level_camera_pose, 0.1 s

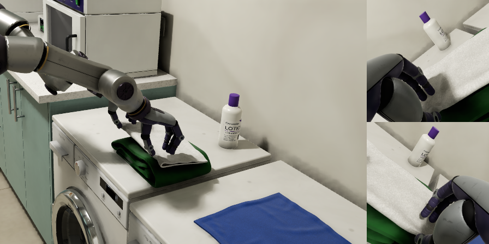R -15 574 1137, 10 99 6, 83 -11 55, 29, tips 16 29 136, 25 74 138, 6 74 138, -14 74 133. L -129 577 1313, 16 98 12, -81 20 -55, 29, tips 17 -29 137, 25 -74 138, 5 -74 138, -14 -74 133. Camera 684, 4 39 92, 100 -9 0
R496644534510599506583489555029t500500500i500500500m500500500r500500500 L468644578516598512419520445029t500500500i500500500m500500500r500500500

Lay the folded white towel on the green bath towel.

R494638532510599506583489555029t500499500 L465639577516598512419520445028t500500499m500499500r500500501
